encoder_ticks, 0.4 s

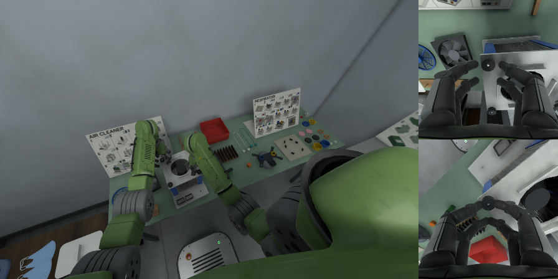R joints -15 -13 45 79 123 139 83, 464 -109 172, 6 -4 -100, 54 84 0, 16, tips 17 -15 146, 18 17 145, -18 5 145, -18 -5 145. L joints -13 21 32 48 133 132 -125, 575 76 175, -7 0 -100, 0 -100 0, 35, tips 18 26 146, 18 -25 146, -18 -25 147, -18 25 147. Torso joints 847. Base. Head -21 52. Camera 105 -27 887, 58 -22 -79, -35 -94 0
1876,1897,2564,2951,3452,3631,2995,16,17,-15,146,18,17,145,-18,5,145,-18,-5,145,1896,2287,2414,2591,3560,3547,631,35,18,26,146,18,-25,146,-18,-25,147,-18,25,147,847,0,0,2048,1814,2635

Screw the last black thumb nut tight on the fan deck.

1874,1902,2553,2965,3425,3659,3101,0,19,15,129,18,-25,118,-18,-35,113,-18,34,114,1897,2281,2419,2596,3558,3551,628,35,18,26,147,18,-26,146,-18,-25,146,-18,25,147,847,0,0,2048,1814,2636
